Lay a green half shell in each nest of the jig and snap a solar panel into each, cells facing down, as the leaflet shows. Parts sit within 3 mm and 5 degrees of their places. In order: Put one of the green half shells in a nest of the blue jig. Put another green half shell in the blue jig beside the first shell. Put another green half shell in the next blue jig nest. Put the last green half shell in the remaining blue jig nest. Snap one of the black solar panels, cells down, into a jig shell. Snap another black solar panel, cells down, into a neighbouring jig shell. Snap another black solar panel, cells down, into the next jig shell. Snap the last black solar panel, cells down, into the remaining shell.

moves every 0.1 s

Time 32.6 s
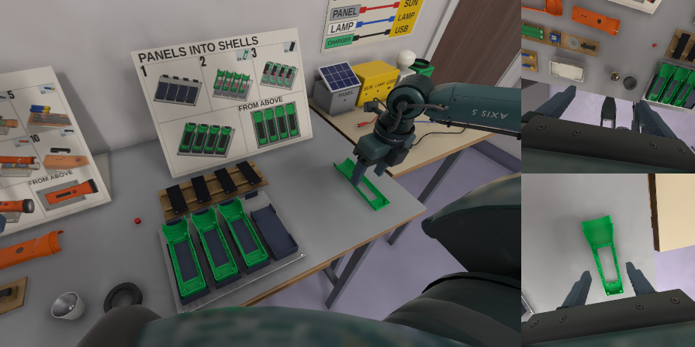C546 R561610353497600507590500543062e615539298 L412560282500600499589501545110e371517221 E474546

R500516500
R500518500
R500514501500500500473
R500508501
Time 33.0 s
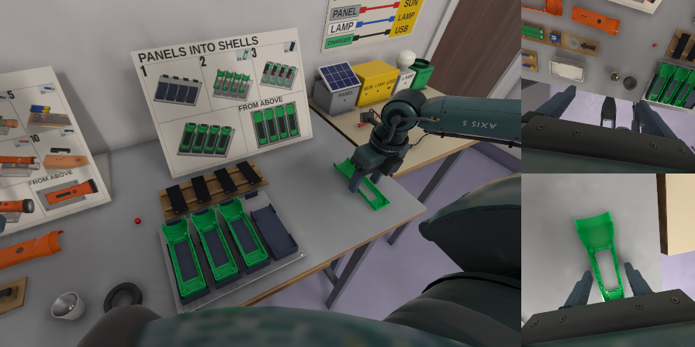C546 R561617353497600507590500543053e614541300 L412560282500600499590501545110e371517221 E474546

hold
R500501500
hold
hold
R499489499500500500491
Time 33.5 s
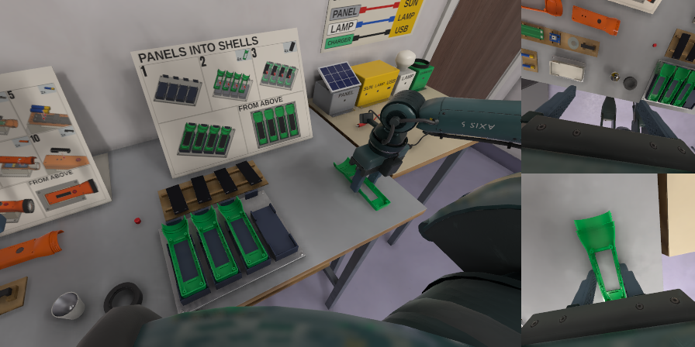C546 R561617353497600506590500543041e614541300 L412560282500600499590501545110e371517221 E474546

R496477498
R485468493
R473468487499500500500
R464480481498500499500
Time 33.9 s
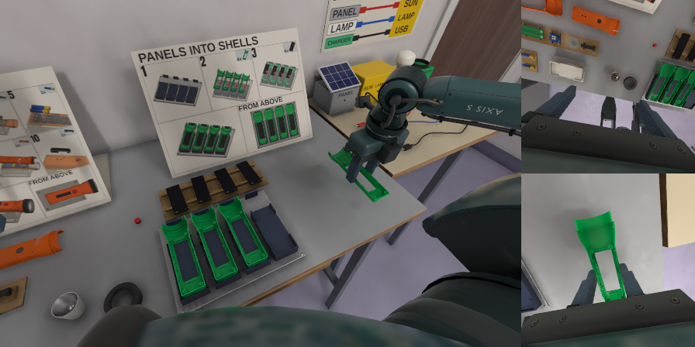C546 R553604349497600506590500543041e614540300 L412560282500600499589501545110e371517221 E474546

R459494477
R456499476498500500500e483510524
R455498477498500500500e478511527
R456497478
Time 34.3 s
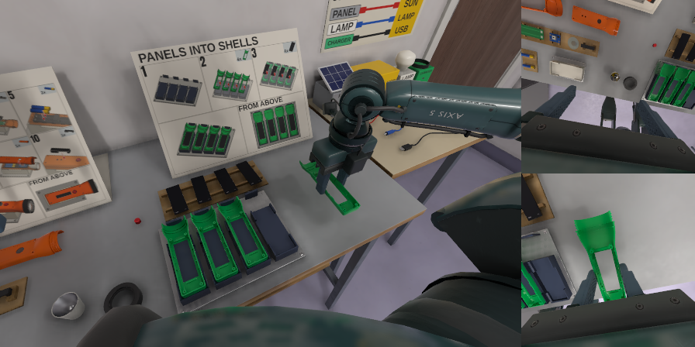C546 R533603339498600504590500543041e607545311 L412560282500600499589501545110e371517221 E474546

R457499478498500499500
R455500478
R452501478498499500500
R455502478498499500500
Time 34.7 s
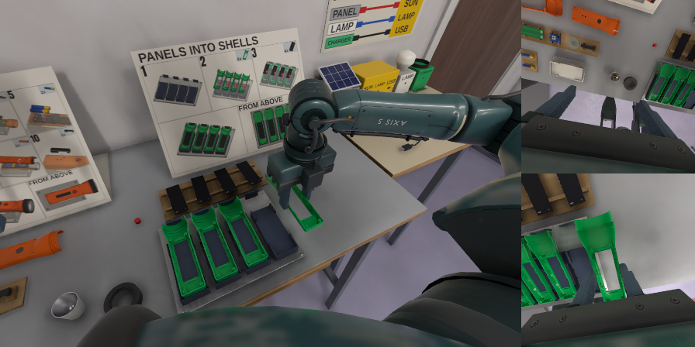C546 R513603329499600501590500543041e591552323 L412560282500600499590501545110e371517221 E474546

R461504480
R474509487
R486513493
R494512497
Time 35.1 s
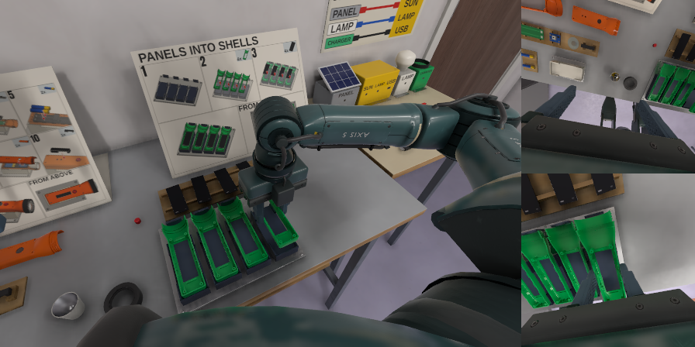C546 R503607324499600501590501544041e579557329 L412560282500600499590501545110e371517221 E474546

R498508499
hold
R500501500
hold
hold
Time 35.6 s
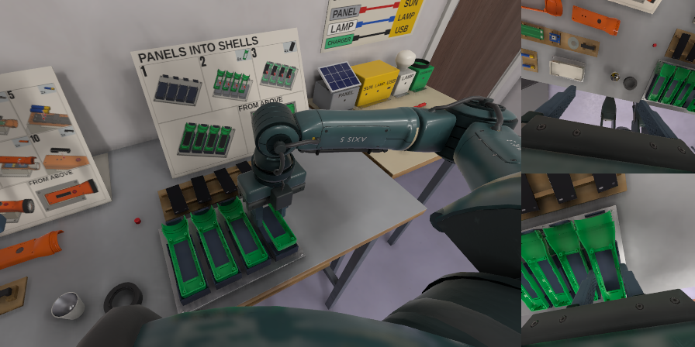C546 R503609324499600501590501544041e578558329 L412560282500600499590501545110e371517221 E474546

R500504501
R500509501500501499500
R500510501
R499508501500500500500
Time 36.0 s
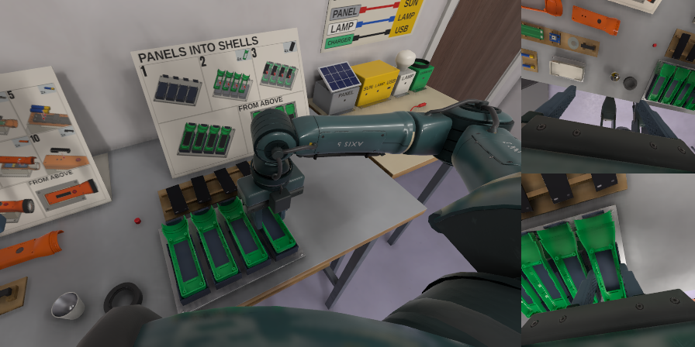C546 R503612325500600501590500543041e578560329 L412560282500600499589501545110e371517220 E474546

R500507501
R500506501
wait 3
R500500500
hold
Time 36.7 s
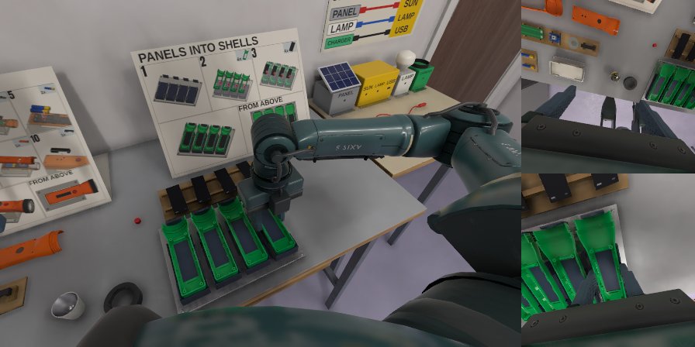C546 R503614325500600500590500543041e578560329 L412560282500600499589501545110e371517221 E474546

hold
hold
R500500500500500500514
R500500500500500500509
hold
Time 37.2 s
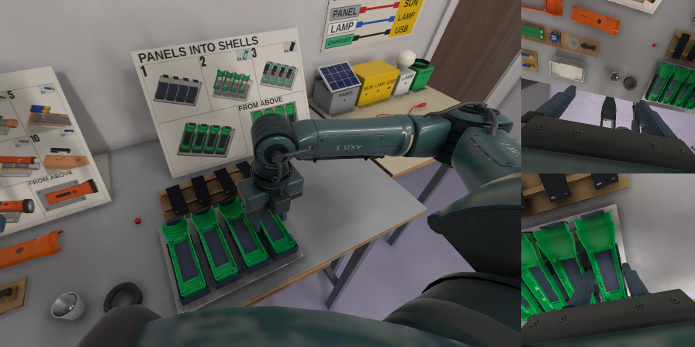C546 R503614325500600500590500543050e578560328 L412560282500600499589501545110e371517221 E474546

hold
R500497501
R500489502
R499482506500504500500
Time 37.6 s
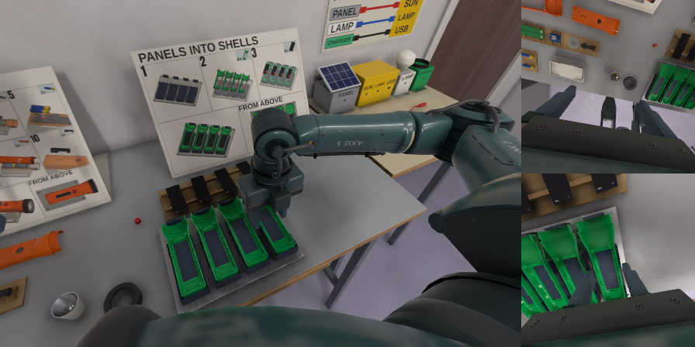C546 R503610325499600500591500542050e578560329 L412560282500600499589501545110e371517221 E474546

R497481514500514500500
R493486522500524500540
R490492526500530500540
R489496526500533500540
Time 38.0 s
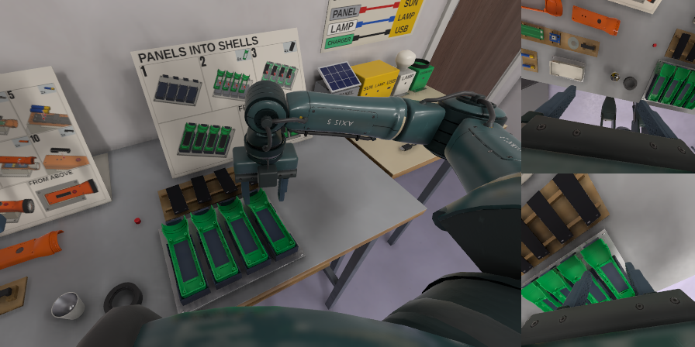C546 R499605335500600500600500506065e575558331 L412560282500600499589501545110e371517221 E474546

R490499528500534500539
R491501529500533500500
R492501530500533500500
R492501530500533500500
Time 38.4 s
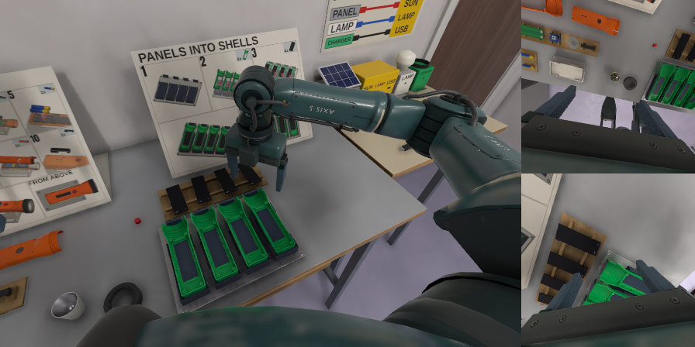C546 R496605348500600500590500456099e569558332 L412560282500600499590501545110e371517221 E474546

R492502530501534500500
R492502529501533500500
R492503528501531500500
R493506524501526500500
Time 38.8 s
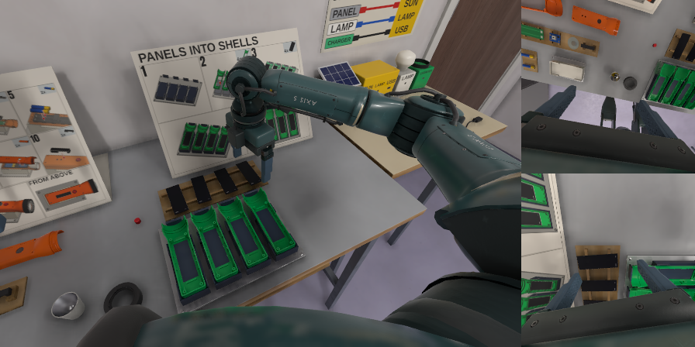C546 R492607361501600500559500419099e563559334 L412560282500600499589501545110e371517221 E474546

R494511517500517501500
R496512510500507501500
R499509505501502500500
R500506502
